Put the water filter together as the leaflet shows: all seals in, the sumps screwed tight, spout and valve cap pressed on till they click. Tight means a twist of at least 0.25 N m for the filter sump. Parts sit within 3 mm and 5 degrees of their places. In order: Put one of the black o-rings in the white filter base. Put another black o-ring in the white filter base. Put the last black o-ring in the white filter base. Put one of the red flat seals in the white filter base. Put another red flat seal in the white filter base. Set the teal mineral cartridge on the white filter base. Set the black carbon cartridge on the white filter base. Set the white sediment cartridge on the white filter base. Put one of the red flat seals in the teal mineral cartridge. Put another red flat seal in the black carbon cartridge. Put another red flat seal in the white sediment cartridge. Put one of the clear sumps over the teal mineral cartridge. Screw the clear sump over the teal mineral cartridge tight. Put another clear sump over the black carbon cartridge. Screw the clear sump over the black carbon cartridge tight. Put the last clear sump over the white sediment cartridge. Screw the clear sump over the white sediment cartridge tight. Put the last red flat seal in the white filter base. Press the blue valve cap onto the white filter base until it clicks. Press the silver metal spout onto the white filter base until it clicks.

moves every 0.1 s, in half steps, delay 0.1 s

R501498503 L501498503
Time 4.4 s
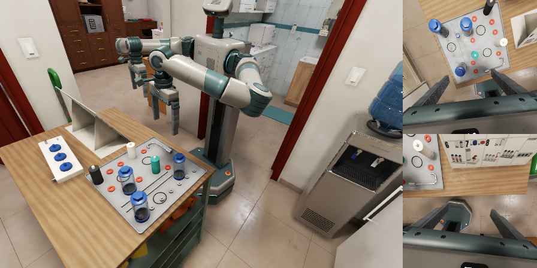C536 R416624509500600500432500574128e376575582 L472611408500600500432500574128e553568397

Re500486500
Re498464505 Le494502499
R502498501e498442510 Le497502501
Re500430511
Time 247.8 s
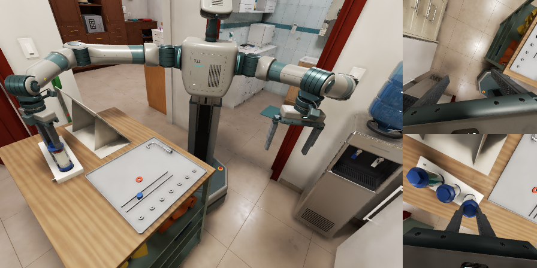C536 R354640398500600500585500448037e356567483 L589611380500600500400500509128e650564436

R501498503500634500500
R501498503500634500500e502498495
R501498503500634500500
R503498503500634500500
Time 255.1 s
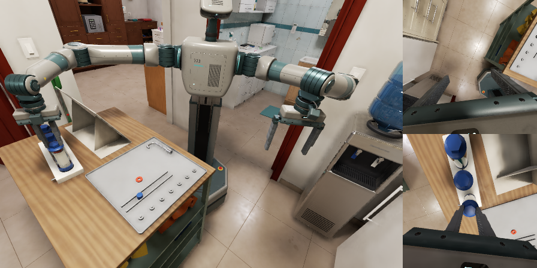C536 R354640398500600500597500525037e355567484 L589611380500600500400500509128e651564436

R501498503500634500500
R502498501500634500500e503498493
R502498501500636500500
R502498501500636500500
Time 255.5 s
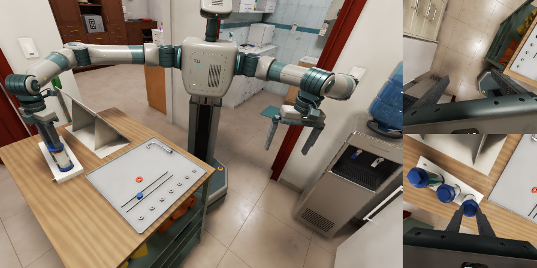C536 R354640398500600500590500457037e355567484 L589611380500600500400500509128e651564436

R504498502500636500500
R504498502500634500500e503496493
R504498502500634500500
R504498502500634500500
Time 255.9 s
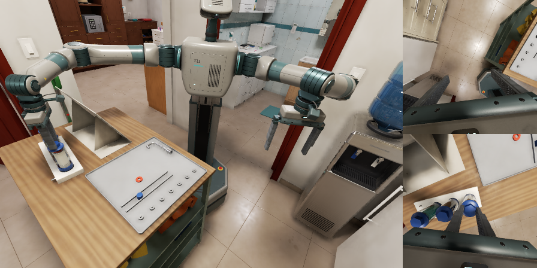C536 R354640398500600500531500405037e355567484 L589611380500600500400500509128e651564436

R504498502500632500500
R504498502500628500500
R504498502500614500500e504494491
R504496502500596500500
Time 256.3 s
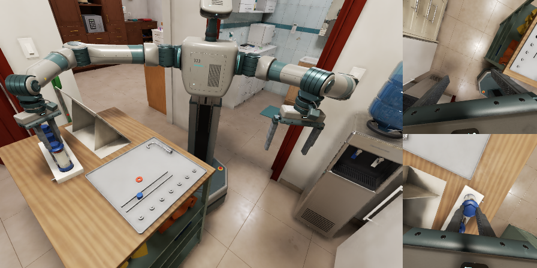C536 R354640398500600500455500411037e356566484 L589611380500600500400500509128e651564436

R504496502500570500500
R504496502500546500500
R504496502500524500500
hold
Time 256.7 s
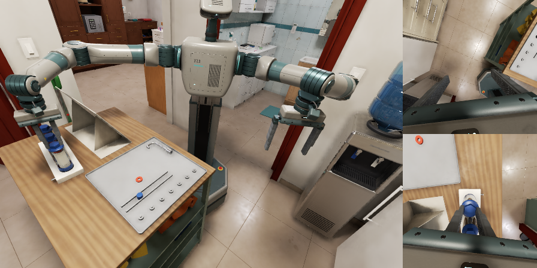C536 R354640398500600500419500441037e356565484 L589611380500600500400500509128e651564436

hold
hold
R504496502500500500514
hold
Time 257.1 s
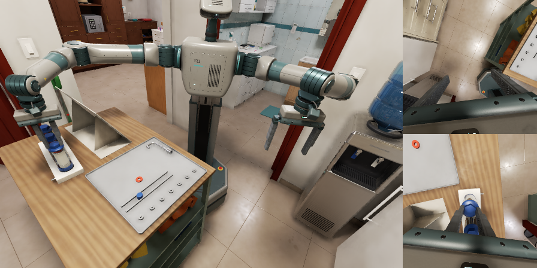C536 R354640398500600500416500445037e356565483 L589611380500600500400500509128e651564436

hold
hold
R499498502500498500500
R501498503500484500500
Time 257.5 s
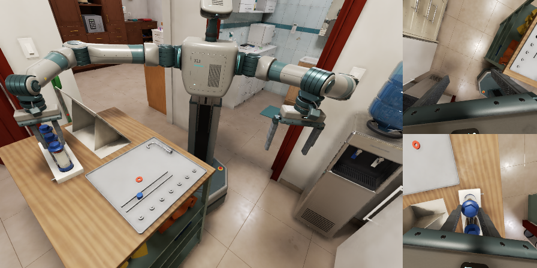C536 R354640398500600500416500445051e356565483 L589611380500600500400500509128e651564436

R501498503500464500500
R501498503500430500500
R501498503498400499500
R501498503498378499500
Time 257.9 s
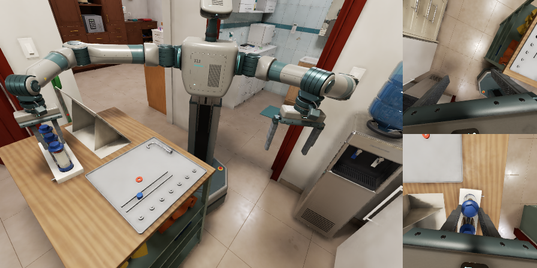C536 R354640398500600500440500420051e356566483 L589611380500600500400500509128e651564436

R501498503500370500500
R501496503500366500500e503500493
R502496501500366500500
R502496501500366500500
